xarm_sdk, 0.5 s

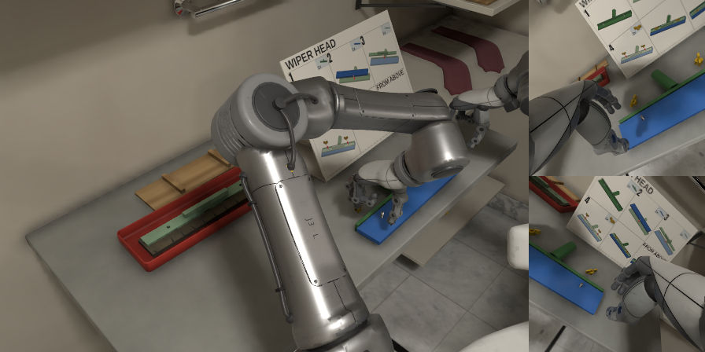R 661 -254 92, 0 0 -100, 86 51 0, 34, tips 14 26 134, 25 76 136, 7 76 135, -11 43 71. L 514 22 72, 0 -2 -100, -85 -53 1, 60, tips 12 -13 134, 26 -89 135, 7 -89 135, -11 -43 71. Base. Camera -143 410 752, 76 -18 -63, -25 -97 -2
right.set_servo_cartesian([661.5, -254.0, 91.8, -179.8, -0.1, 120.8])
right.set_gripper_position(276)
right.move_thumb(14.5, 25.9, 134.4)
right.move_index(25.2, 75.9, 135.8)
right.move_middle(6.6, 75.7, 135.4)
right.move_ring(-10.6, 43.2, 71.0)
left.set_servo_cartesian([514.1, 22.1, 72.4, 179.5, -1.0, -58.1])
left.set_gripper_position(491)
left.move_thumb(12.4, -12.7, 133.7)
left.move_index(25.7, -89.0, 135.5)
left.move_middle(6.6, -88.7, 135.4)
left.move_ring(-10.7, -43.5, 70.9)
base.move(0.0, 0.0, 0.0)

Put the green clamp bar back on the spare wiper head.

right.set_servo_cartesian([661.6, -253.5, 91.9, -179.7, 0.0, 120.8])
right.set_gripper_position(279)
right.move_thumb(14.4, 26.1, 134.3)
right.move_middle(6.6, 75.8, 135.5)
right.move_ring(-10.6, 43.8, 70.8)
left.set_servo_cartesian([551.2, 96.7, 73.7, 179.7, -0.5, -58.9])
left.set_gripper_position(241)
left.move_thumb(14.9, -28.5, 134.4)
left.move_index(25.7, -73.6, 135.5)
left.move_middle(6.6, -73.8, 135.5)
left.move_ring(-10.7, -43.6, 70.6)
